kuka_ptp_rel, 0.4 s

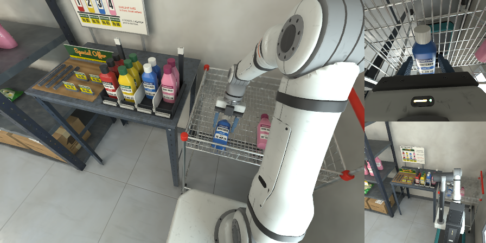R joints -12 25 114 7 62 12, 439 107 841, -37 3 -93, -7 -100 0, 67. Torso joints 389. Base. Camera -4 170 1413, 59 16 -79, 27 -96 0

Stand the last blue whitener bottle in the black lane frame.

PTP_REL {A1 0.00, A2 1.45, A3 0.45, A4 0.13, A5 -1.87, A6 -0.26}
